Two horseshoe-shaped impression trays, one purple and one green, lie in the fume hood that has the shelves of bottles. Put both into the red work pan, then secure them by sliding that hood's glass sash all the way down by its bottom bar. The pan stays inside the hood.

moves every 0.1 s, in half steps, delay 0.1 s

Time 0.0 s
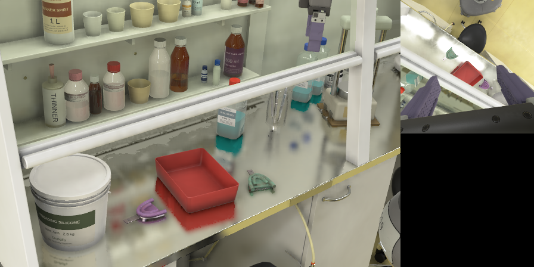C529 R578619596500600500488500401094e643550542

hold
R500502498
R495508497498500502500
R490522489493498505500
R483538482489498508500
R474556474483498511500e478504501
R466570467480500515500e469506499
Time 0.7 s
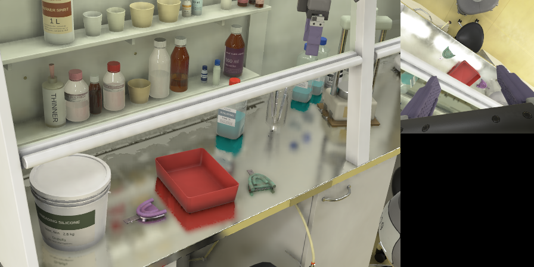C529 R576623594497600496489495401094e642550543

R462584462477502520500e463508494
R459592460479506524500e460508490
R460596462482510525500e457508485
R460594468486516528500e454510477
R466590475493522530500e452510467
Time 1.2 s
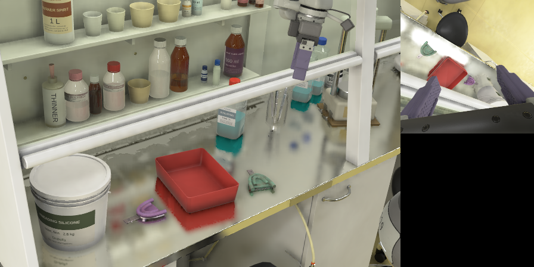C529 R569640587483597483487481403094e634552541

R472584488500528528500e455510459
R484574503508532527500e460510450
R495560519518536525500e464510441
R507546531524538525500e472510436
R519530542530540522500e477508431
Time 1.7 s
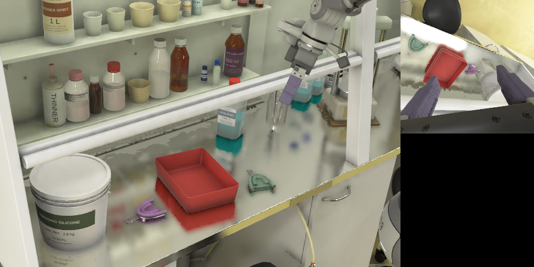C529 R565654587464593492472481406094e626554533

R528516546531538517500e485508431
R534504549533538515500e491508433
R538496547530534511500e496508438
R539490540528530510500e499506445
R536488533521524507500e501506455
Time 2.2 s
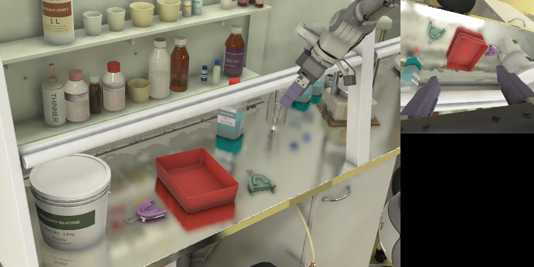C529 R571656595456588519452495413094e624555521

R526490524517518505500e503504465
R517492516e501504478
R509496507
hold
hold
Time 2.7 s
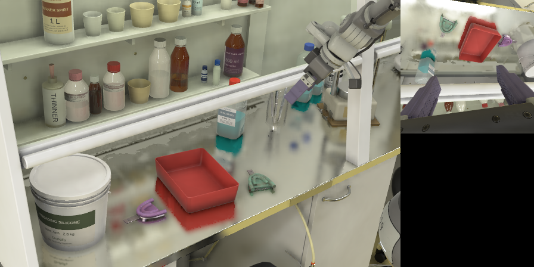C529 R575654598456585529445500417094e625555517

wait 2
R500504500
R500512500e500512500
R500526500e500526500
R500540500e500542498
R500554500e500552502
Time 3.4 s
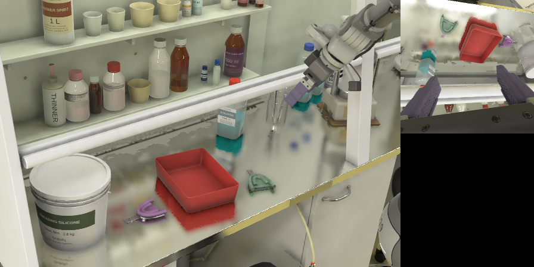C529 R575658598456585529445500417094e625558517

R500566500e499558506
R500572500e499560508
R500572500e499562508
R500566500e501562504
R500564500e500562502
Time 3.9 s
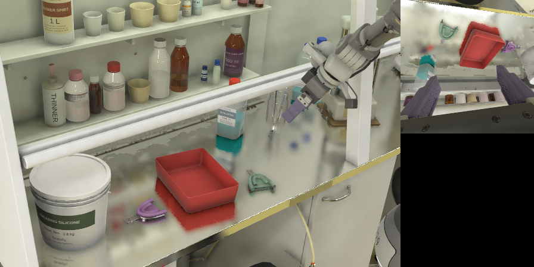C529 R574670598456585529445500417094e624569518

R502562500e500562500
R502560500e500562498
R502560500e500562498
R500558500e500562498
R500560500e500562500
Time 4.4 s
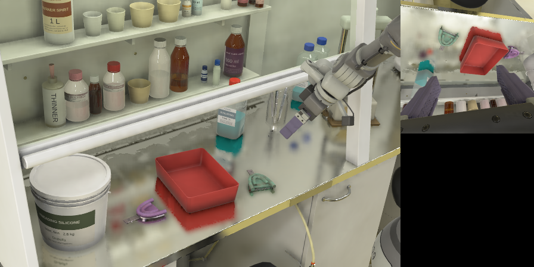C529 R575681598456585529445500417094e624581518

R500560500e500562500
R500562500e500562500
R500562500e500562500
R500560500e500562498
R500560500e500562500
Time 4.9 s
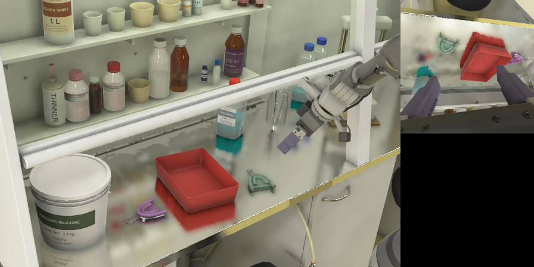C529 R575693598456585529445500417094e624592518

R500560500e500562498
R500560500e500562500
R500562500e500562500
R500558500e502562498
R500552500e501564492
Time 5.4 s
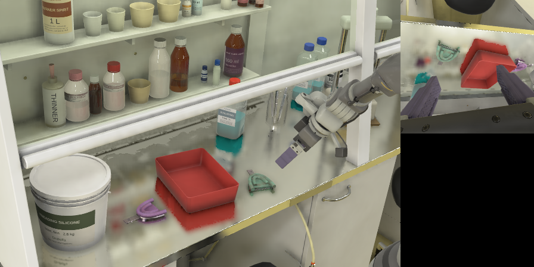C529 R574704598456585529445500417094e624603518

R500540500e502554489
R502526500e501538492
hold
hold
R500502500
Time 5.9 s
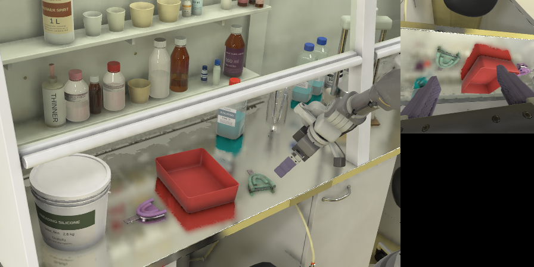C529 R575709598456585529445500417094e625610517

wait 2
Re493504495
Re470518476
Re440538455
Re413558439
Re398574433
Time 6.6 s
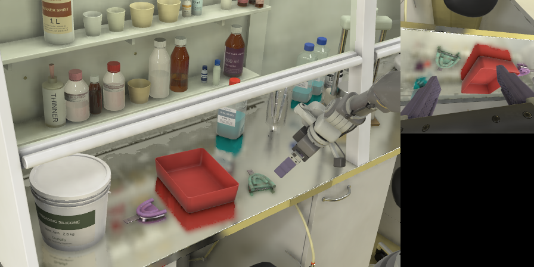C529 R575709598456585529445500417094e618614512

Re393586436
Re394596442
Re395606450
Re396614460
Re400620469
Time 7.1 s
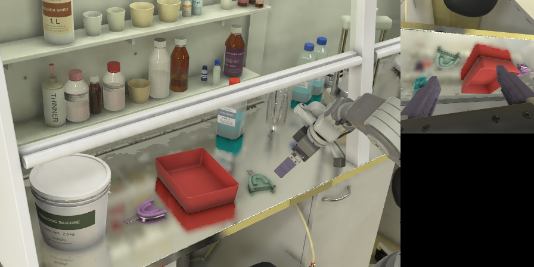C529 R575709598456585529445500417094e599632501

Re405624479
Re409632488
Re415636497
Re430620505
hold
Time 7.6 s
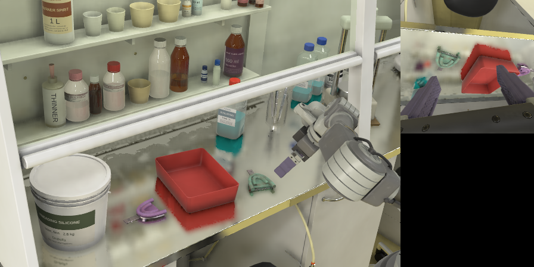C529 R575709598456585529445500417094e582656499

hold
hold
hold
hold
R500502502
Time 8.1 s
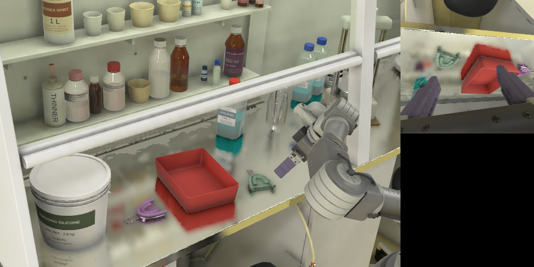C529 R575709598456585529445500417094e579661500

R494512515
R489526530500498500500
R480546554500496498500e474518563
R475560575500494498500e465526587
R472574590498492498500e460534604
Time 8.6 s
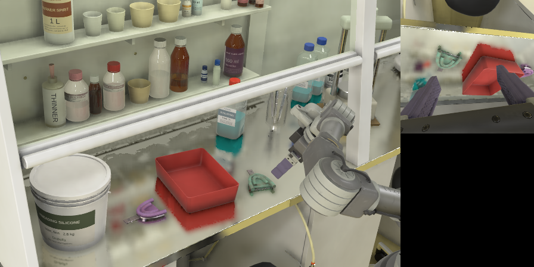C529 R572715605456585528446500416094e576662506

R469580596498492498500e463538611
R467582596498490498500e467544611
R466580592500490498500e474546603
R470570580500492498500e479544586
R475556563
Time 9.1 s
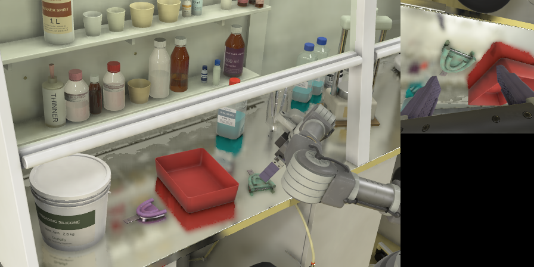C529 R566730623456587524452500412094e570670526

R484536541
R491520522
hold
hold
hold
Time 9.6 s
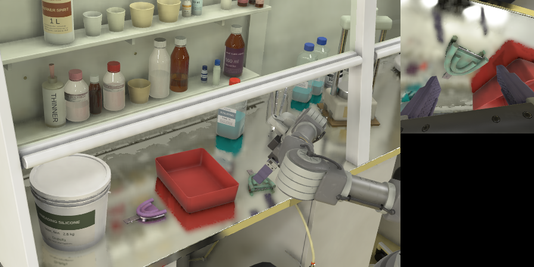C529 R564734627456587524452500412094e569673532

hold
R489510506500502500500
R478524514500506500500
R470540517
R470552517500506500500
R480550511e493538505
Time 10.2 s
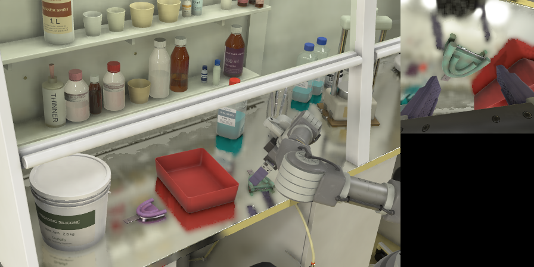C529 R561738629457587525450500413094e569676533

R489544508e495530505
R497528505e496522503
hold
hold
R500502500500500500460
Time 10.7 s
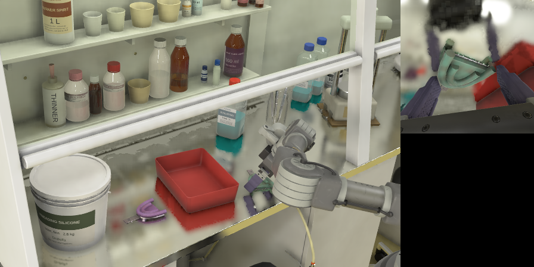C529 R559744630457587525449500414094e568680533

R500500500500500500460
R500500500500500500460
hold
hold
R500500500500500500460
R500500500500500500490
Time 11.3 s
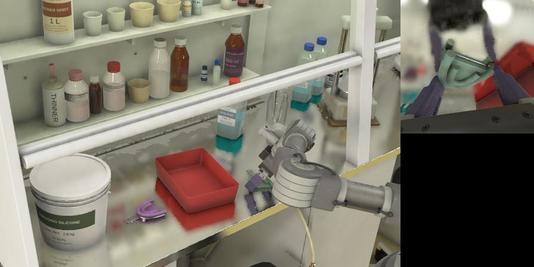C529 R559744630457587525449500414082e568680533

R500500500500500500490
R500500500500500500490
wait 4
R500476500
R500452498
R497422496e508458487
R491404493500504500500e509454480
R470400487502510502500e510458462
R444406479505518505500e509468444
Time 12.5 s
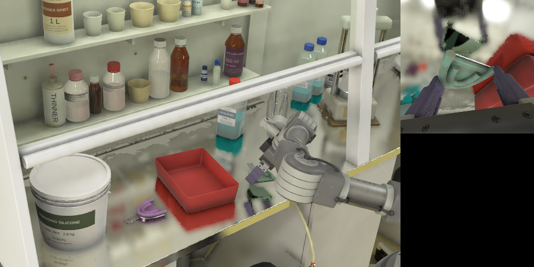C529 R559734630457587526448500414082e569673531

R414434469505526507500e507490426
R393462464507534509500e505512416
R378486459507538509500e503534415
R369498456510540511500e503548417
R367502454510540511500e502558425
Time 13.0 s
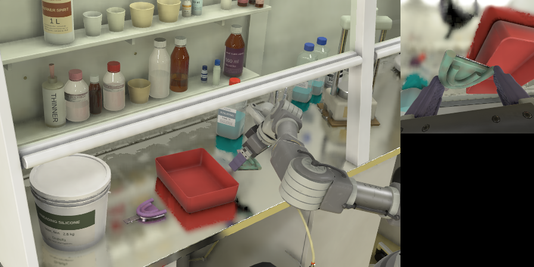C529 R542724624460584536433500425082e570675517

R369502454512540510500
R386502457509534509500
R409504464509528507500
R441502475
R468502487503510504500
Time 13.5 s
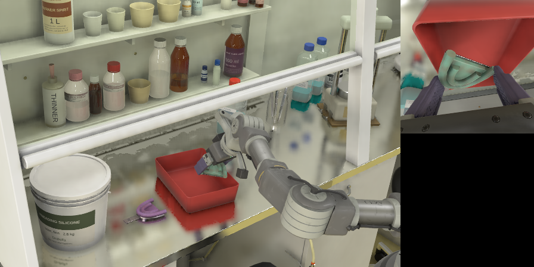C529 R521725617466580550418500443082e570683508

R487500494
hold
hold
hold
R500524500495500497500
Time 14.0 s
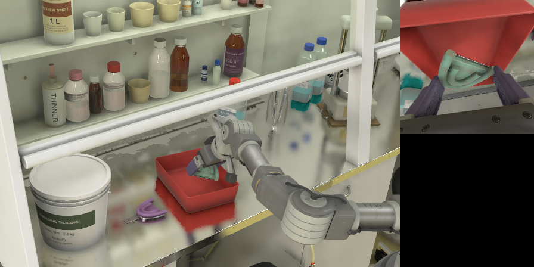C529 R518725616466579551416500445082e570684508

R498550500491500493500e493518519
R498578500484500488500e489528532
R496592499482498489500e489530534
R498584498484498490500e491532530
R498572498489500492514e494526523
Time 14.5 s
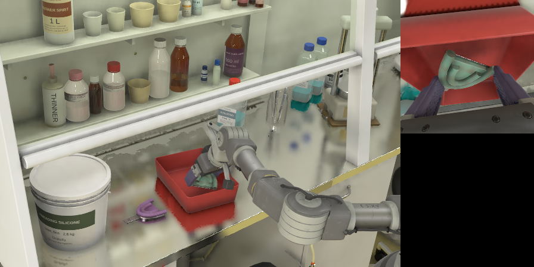C529 R517737616471585545417500445082e569688512

R500546498493500495500e498518511
hold
hold
hold
hold
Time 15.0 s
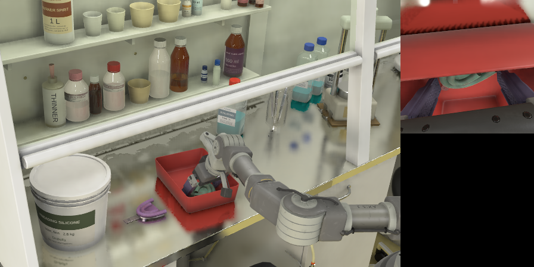C529 R517743616472586542417500445094e569690514

R500500500
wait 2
R500476500
R498450498503500504500
R495416495511500508500e506470477
R488396488518500513500e512474458
R468400467520498513500
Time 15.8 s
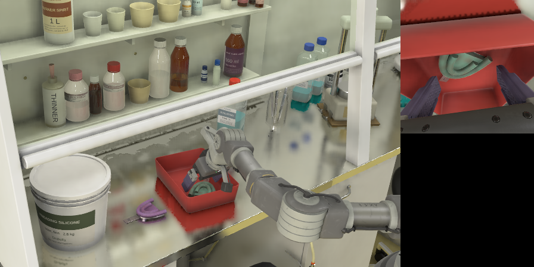C529 R516734615470584545417500445094e569687512

R444418442516496512500
R420448419509494507500
R406474406502494502500e509506468
R397492399498492498500e505514481
R397506397495492495500e501516494
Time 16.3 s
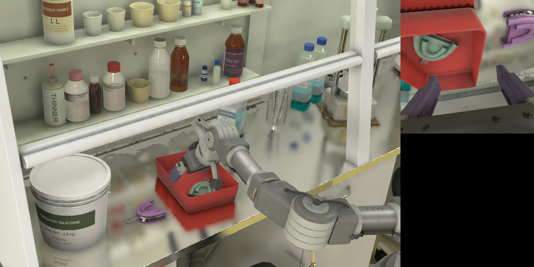C529 R503724602465580549418500442094e571686504

R397524397491492493500e494516511
R403540402486492490500e494518523
R421552421484494490500
R445554444486496490500
R467542469489496494500
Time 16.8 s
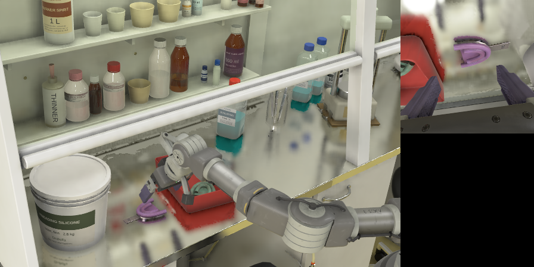C529 R485731585469585542421501439094e570689508

hold
R495510495496498499500
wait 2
R500500500
R498502502
R490510512
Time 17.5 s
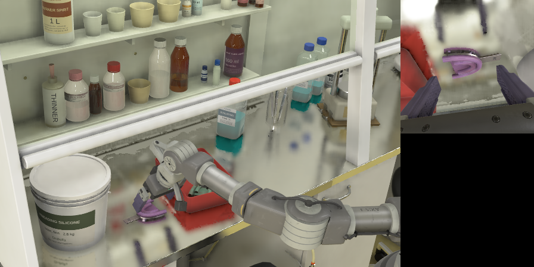C529 R484733583469587539421500438094e569690510

R481524523500498500500
R477540532
R474552530500496500500
R481552523
R490546512
